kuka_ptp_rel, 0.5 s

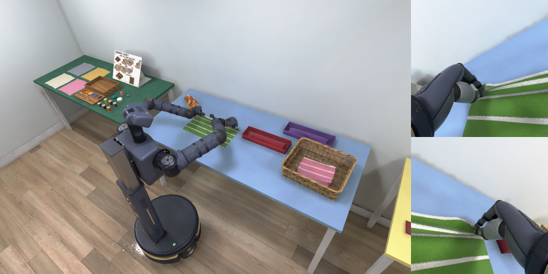R joints 97 18 -121 74 37 -55 105, 751 -125 37, 38 -5 -92, 89 -24 38, 0, tips 13 39 126, 16 52 126, 6 44 67, -10 42 60, -22 41 54. L joints 90 29 -108 87 29 -75 106, 703 188 34, 36 13 -92, -81 -44 -38, 0, tips 11 -41 125, 17 -51 126, 7 -45 62, -10 -43 56, -22 -42 51. Torso joints 578. Base. Camera -381 -1072 1336, 48 55 -69, 68 -72 -10

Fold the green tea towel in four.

R: PTP_REL {A1 -0.56, A2 0.25, A3 -0.21, A4 1.19, A5 -3.46, A6 -1.12, A7 2.72}
L: PTP_REL {A1 -0.38, A2 -0.32, A3 -0.93, A4 0.59, A5 -2.30, A6 -0.95, A7 1.74}
SET_torso({t1 1.0})
